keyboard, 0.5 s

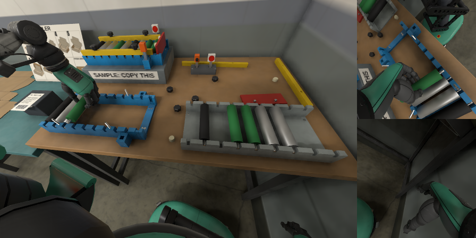R 325 639 -63, 0 100 0, 40 0 92, 96, tips 15 -12 123, 21 106 124, 4 106 125, -13 107 122, -28 104 102. L -383 307 348, -50 86 12, -84 -52 14, 23, tips 14 -30 124, 21 -67 125, 4 -67 125, -12 -66 121, -28 -65 110. Base. Head 24 42. Camera 1242, -6 78 63, 100 7 0

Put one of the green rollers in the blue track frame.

L> d3 f2 s1 k2 q2 x15
